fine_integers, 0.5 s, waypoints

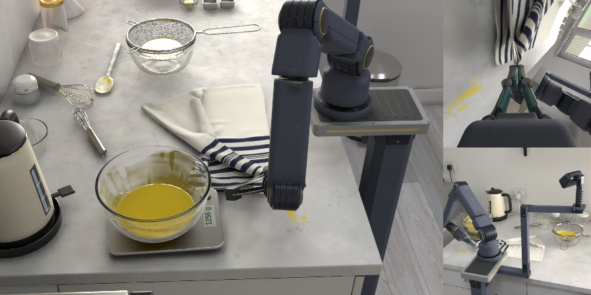R 282 186 47, -6 -85 -52, 22 -52 83, 2. Camera 441 1156 879, -4 -79 -62, -100 4 0
28161,18643,4657,21163,1998,-1915,169

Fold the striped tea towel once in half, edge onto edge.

27891,18927,3227,21178,1970,-1924,0
